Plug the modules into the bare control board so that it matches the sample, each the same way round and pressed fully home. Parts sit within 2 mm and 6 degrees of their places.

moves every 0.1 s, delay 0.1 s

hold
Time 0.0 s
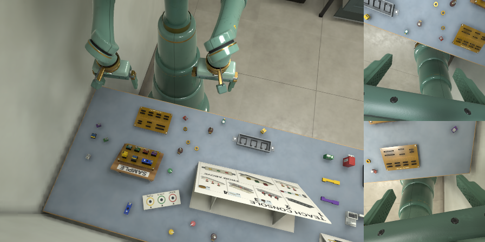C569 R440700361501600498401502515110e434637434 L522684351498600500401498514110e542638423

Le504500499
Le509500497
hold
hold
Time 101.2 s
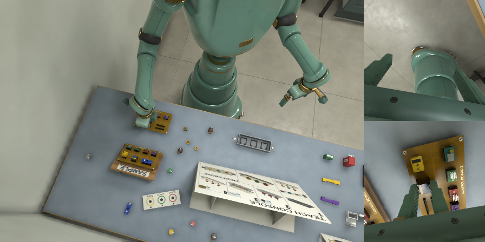C569 R458759347497600499527502596023e465701419 L623751371498600499409498460110e604705443

R499500500
R499500500499500500500
hold
hold
hold
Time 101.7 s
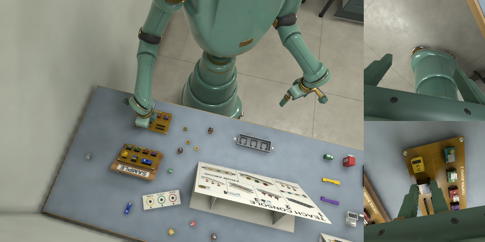C569 R458759347496600498527503596023e465701420 L623751371498600499409498460110e604705443

hold
R500500501501500499500
hold
R500501500
hold
R500501500
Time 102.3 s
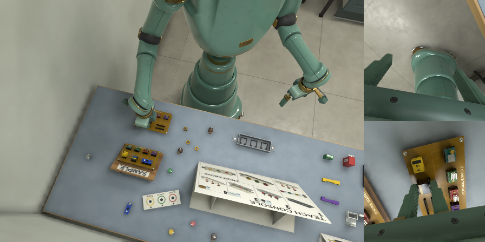C569 R458760347497600499527502596023e465701419 L623751371498600499409498460110e604705443

R500501500
R500502500
R500502500
R500500500
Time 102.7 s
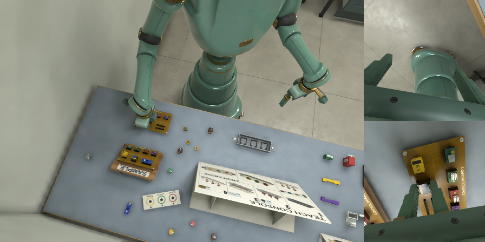C569 R458760347497600499527502596023e465701419 L623751371498600499409498460110e604705443

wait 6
R500501500
R500504500
R500507500
hold
R500505500
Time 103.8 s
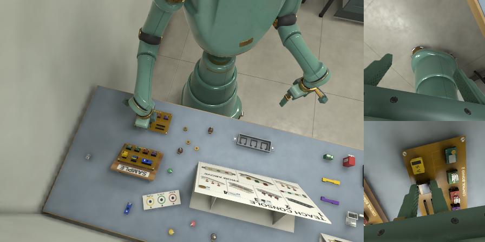C569 R458761347497600499527502596023e465701419 L623751371498600499409498460110e604705443

R500504500
R500505500
R500506500
hold
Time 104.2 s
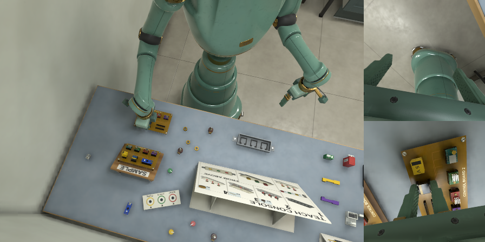C569 R458761347497600499527502596023e465701419 L623751371498600499409498460110e604705443

R500507500
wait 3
R500506500
hold
hold
R500505500
R500503499
R500502499
R500501500
R500500500
hold
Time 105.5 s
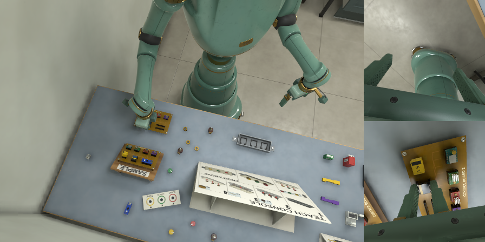C569 R458761347497600499527502596023e465701419 L623751371498600499409498460110e604705443

hold
R500499500
R500498500
hold
hold
R500499500
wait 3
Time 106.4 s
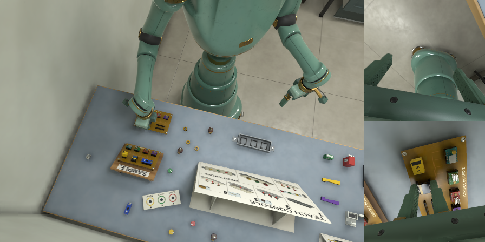C569 R458761347497600499527502596023e465701419 L623751371498600499409498460110e604705443

R500500500
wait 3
R500500500500500500514
R500500500500500500510
hold
hold
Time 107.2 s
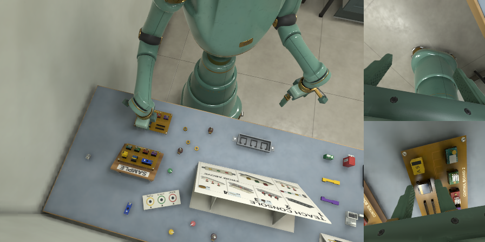C569 R458761347497600499527502596035e465701419 L623751371498600499409498460110e604705443

hold
hold
R501492500
R501483500
R499474496500497500500
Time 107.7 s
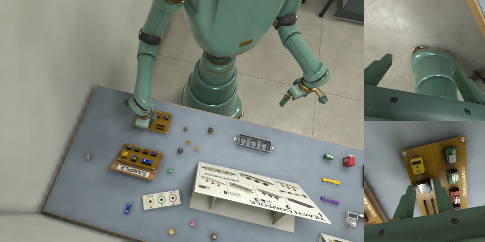C569 R458760347497600499527502596033e465701419 L623751371498600499409498460110e604705443

R496467492500494500500
R493463484500490500500
R491464478500486500500
R491468473500484500500
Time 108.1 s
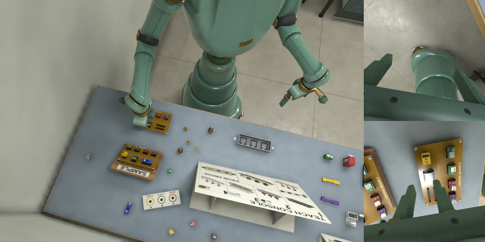C569 R456747343497600498519502598033e462700415 L623751371498600499409498460110e604705443

R490474470500483500500
R489483469500482500500
R488490469500481500500
R489493468500481500500
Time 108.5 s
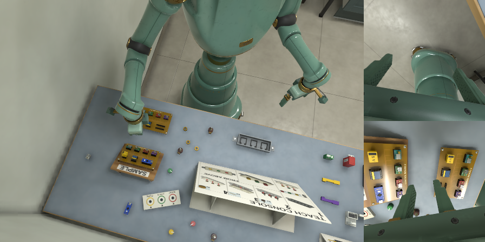C569 R452736330498600498494502600033e454697402 L623751371498600499409498460110e604705443

R489494468500482500500
R489495469500482500500
R489496470500481500500
R489496470499481500500
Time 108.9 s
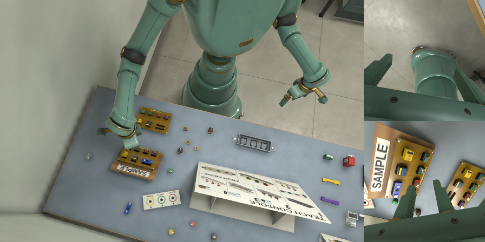C569 R447734316499600498466501594033e451692388 L623751371498600499409498460110e604705443

R488495470499482500500
R488496470499482500500
R488497470499481500500
R488497470499481500500
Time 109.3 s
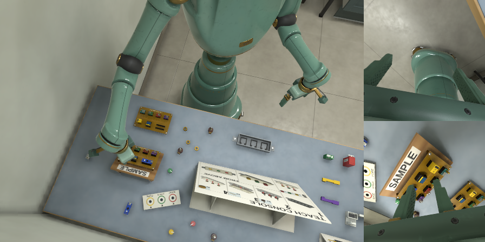C569 R443732303500600498442502581033e450686375 L623751371498600499409498460110e604705443

R488497470499481501500
R489496471499482501500
R491494473499484500500
R494495480500488500500
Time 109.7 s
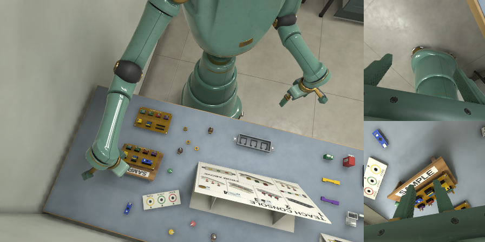C569 R438731290500600498422502562033e452677362 L623751371498600499409498460110e604705443

R496497487500492501500
R498499493
hold
R500500500499500500500
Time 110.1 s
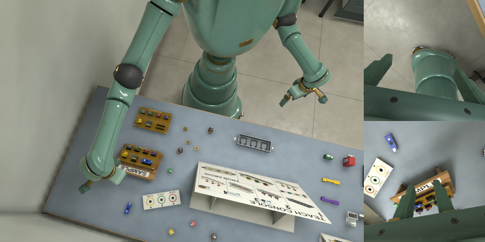C569 R436730284501600498414501552033e454671355 L623751371498600499409498460110e604705443

hold
hold
hold
B500494505
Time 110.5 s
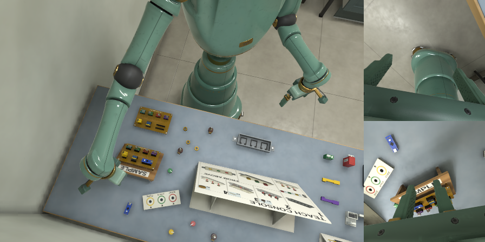C569 R436730284501600498414502551033e454671355 L623751371498600499409498460110e604705443

B499485515
B498475524
B498468531
B499464535
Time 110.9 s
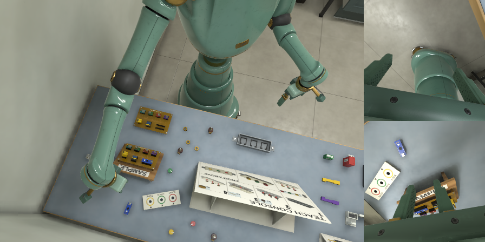C569 R437730276501600498412502547033e451671350 L619751373498600499411498455110e599705443

B499463536
B498465534
B498471528
B499480519
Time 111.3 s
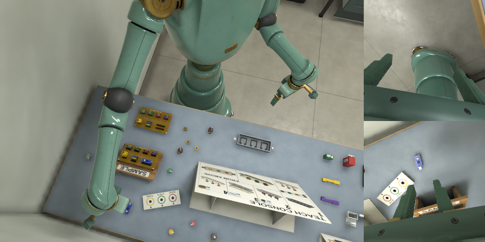C569 R440730259501600498407502538033e447671335 L612751375499600499416498446110e584705443

B500490509
hold
hold
hold
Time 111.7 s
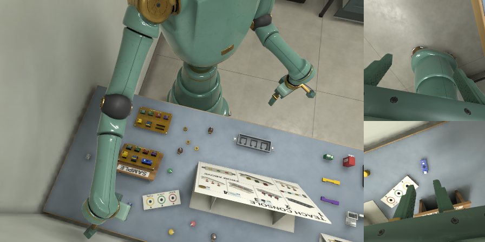C569 R442730255501600498407502535033e446671329 L610751375499600499417498444110e579705442

hold
hold
hold
hold
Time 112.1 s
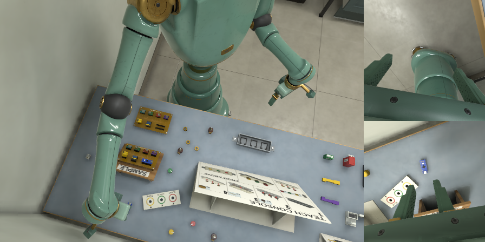C569 R441730255501600498407502536033e446671329 L610751375499600499417498444110e579705442

hold
hold
R500501500 L500501500
R500506500e501507500 L500506500e500507500
R500514501e501516500 L500514501e500515500
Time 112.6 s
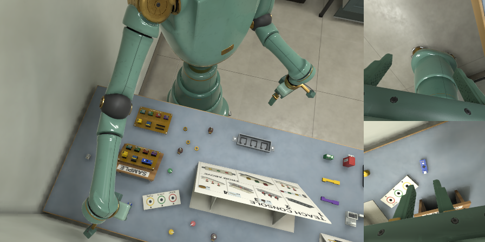C569 R441730256501600498407502536033e446671329 L610751375499600499417498444110e579705442

R500521501e501523500 L500521501e500520500
R500526500e502523499 L500526500e502521501
R500524500e501523499 L500524500e502521500
R500522500e500523499 L500522501e501521500
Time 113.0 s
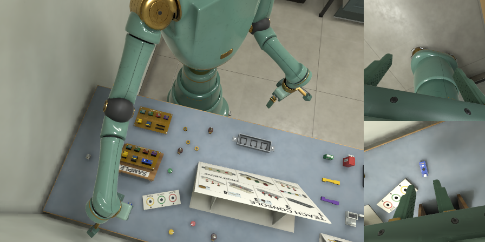C569 R441739256501600498407502536033e447679329 L610759375498600499417498444110e579713443

R500520500e500523500 L500520501e500521500
R500520501e500523500 L500519500500500500500e500521499
R500519501e499523500 L500519500e499521499
R500518500e499522499 L500519500e499521499
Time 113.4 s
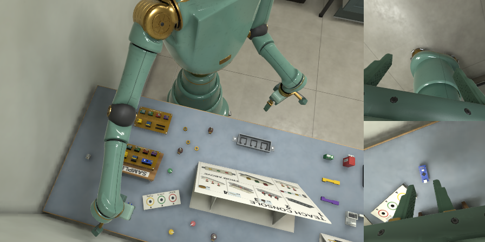C569 R441748256501600498407502536033e447689329 L610769375498600499417498444110e580722443

R500519500e499522499 L500520501e500521500
R500519500e499522500 L500519500e500521500
R500516500e498522500 L500516500e499521499
R500509501e497519500 L500509500e497518498
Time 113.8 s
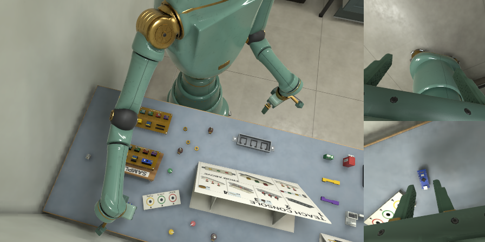C569 R441756256501600498407502536033e446699329 L610777375498600499417498444110e579731443

R500502501
L500499500
hold
hold
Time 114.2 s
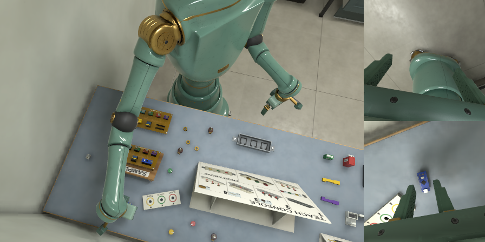C569 R441758256501600498407502535033e445704330 L610779375498600499417498444110e579735442

hold
R500502500
R500504500
R501507501
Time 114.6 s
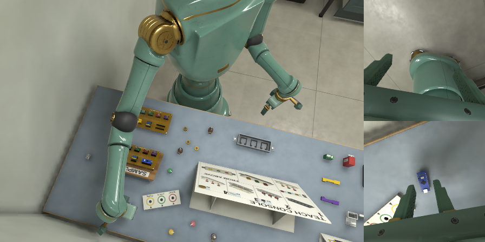C569 R441759256501600498407502536033e446704330 L610779375498600499417498444110e579735442

R501509501500501500500
R501511501
R501511500
R501508500
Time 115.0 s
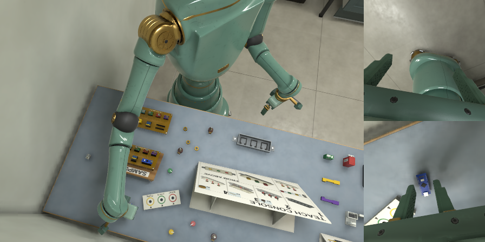C569 R442763256501600498407502536033e446704330 L610779375498600499417498444110e579735442

R501505500
hold
hold
hold
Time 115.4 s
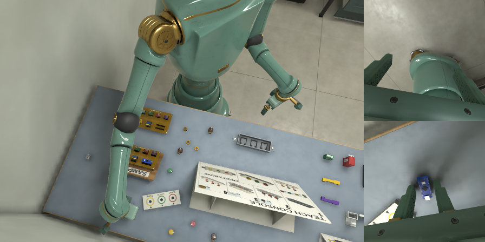C569 R442765256501600498407502536033e447704329 L610779375498600499417498444110e579735442

R499499501
hold
R499499501
hold
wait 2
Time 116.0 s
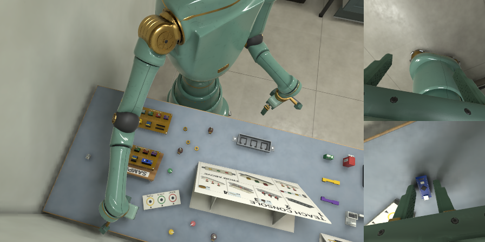C569 R442765256501600498407502536033e447705330 L610779375498600499417498444110e579735442

R500499500500500500497
hold
R500500500500500500497
hold
R500500500500500500497
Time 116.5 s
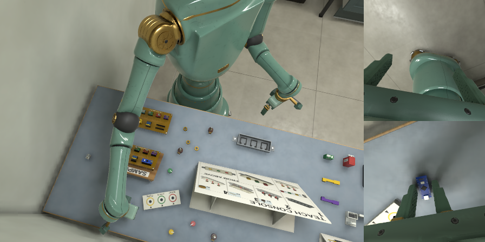C569 R442765256501600498407502536027e447704329 L610779375498600499417498444110e579735442

hold
R500499501500500500497
hold
R500500501500500500497
